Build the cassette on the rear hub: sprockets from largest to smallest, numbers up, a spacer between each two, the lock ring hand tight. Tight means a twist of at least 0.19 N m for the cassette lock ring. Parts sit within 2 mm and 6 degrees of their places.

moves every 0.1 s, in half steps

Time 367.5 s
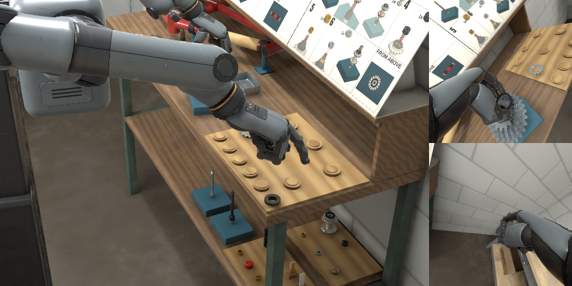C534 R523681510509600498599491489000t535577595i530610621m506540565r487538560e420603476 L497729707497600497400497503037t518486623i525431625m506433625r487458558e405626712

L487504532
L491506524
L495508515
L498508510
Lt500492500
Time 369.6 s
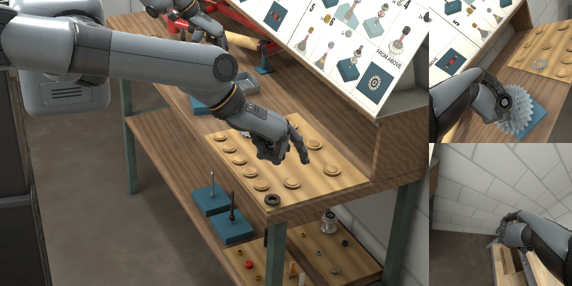C534 R523681510509600498599491489000t535577595i530610621m506540565r487538560e420603476 L495731713498600496400498503037t517486624i525431625m506433624r487458558e405626712

hold
Lt499492499m500502500
hold
hold
Lt501493499i500504499
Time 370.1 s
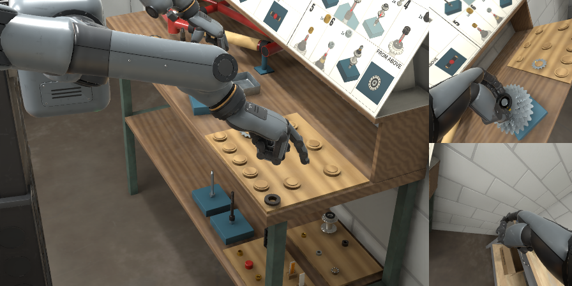C534 R523681510509600498599491489000t535577595i530610621m506540565r487538560e420603476 L495731713498600497400498503037t516486624i525431625m506432625r487458558e405626712

Lt501497500i500502500m500501500
Lt501500500i500499500m500499500
Lt500501500
Lt500502500i500498500m500498500
Lt500502500i500497500m500497500
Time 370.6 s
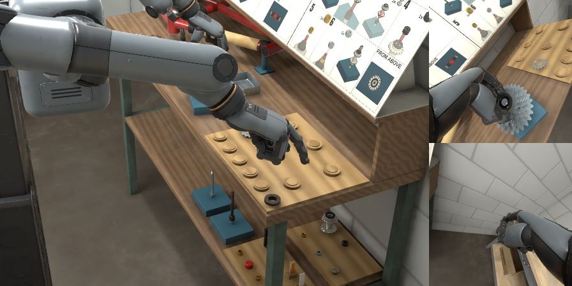C534 R523681510509600498599491489000t535577595i530610621m506540565r487538560e420603476 L495731713498600497400498502041t516488624i526430625m506432625r487458558e405626712

Lt500504500i500495500m500495500
Lt500503500i501494500m500494500
Lt500501500
Lt500499500i500497500m500496501
Lt501500500i500496500m500493501r500501501
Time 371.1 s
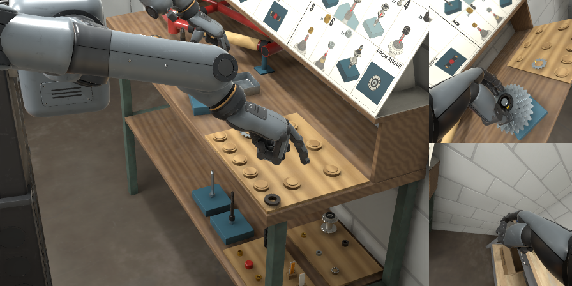C534 R523681510509600498599491489000t535577595i530610621m506540565r487538560e420603476 L495731713498600497400498502049t516490624i526424625m506426624r487458558e405626712

L500500500i500495500m500489500r500501505
Lt500499500m500489500r500502506
Lt500498500m500496500r500501506
Lt500496500m500502500r500501504
L500498500m500504500r500500503
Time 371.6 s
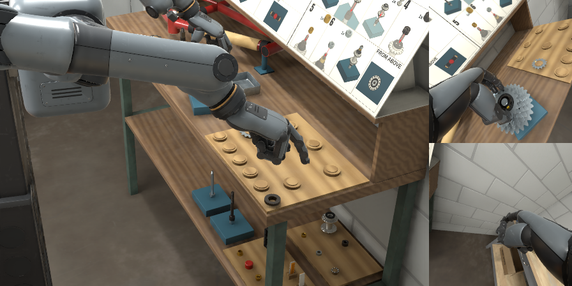C534 R523681510509600498599491489000t535577595i530610621m506540565r487538560e420603476 L495731713498600496400498503053t517488624i527419625m506418625r487460565e405626712

hold
Lt500502500i500498500m500499500
L500496500
L500492500
L500486500500498500500t500503500i500497500m500497500
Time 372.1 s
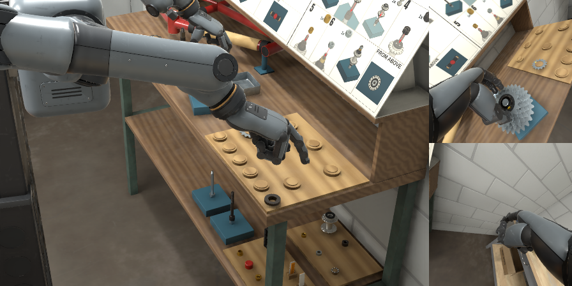C534 R523681510509600498599491489000t535577595i530610621m506540565r487538560e420603476 L495730713498600497400498502055t517489624i527418625m506417625r487460566e405625712

L500482500500496500500t500502500i500498500m500498500
L501480498500492500500t500503500i500497500m500497500
L503480495500490500500
L503486495500492500500
hold
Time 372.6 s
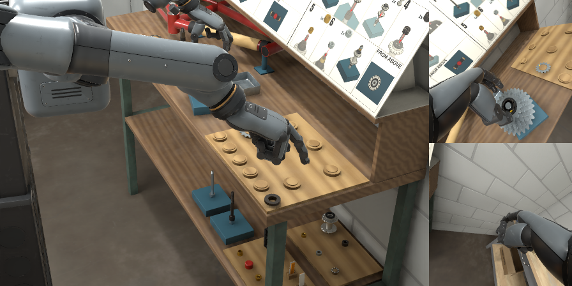C534 R523681510509600498599491489000t535577595i530610621m506540565r487538560e420603476 L496725712498600497400498496061t517492624i527414625m506414625r487460566e404621711

hold
L502502496499494502500
L507502490500488500500
L513500482500482500500
L515500478500476500500
